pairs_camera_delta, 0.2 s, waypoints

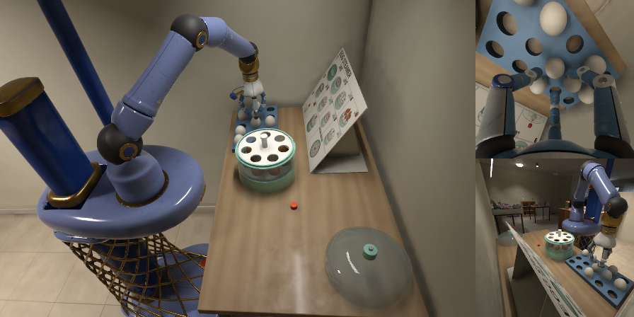R 69 -191 1227, 14 73 67, -13 -65 75, 45, tips 0 -31 147, 27 15 147, -26 16 147. Base. Camera 780, -13 -73 -67

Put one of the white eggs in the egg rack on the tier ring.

position x=+0 y=+1 z=+2 rotation rx=+0.1 ry=+0.0 rz=-0.1 grip=-1 thumb thumb_x=+0 thumb_y=+0 thumb_z=+0 index index_x=+0 index_y=+0 index_z=+0 middle middle_x=+0 middle_y=+0 middle_z=+0 | base forward=+0 left=+0 turn_left=+0.0
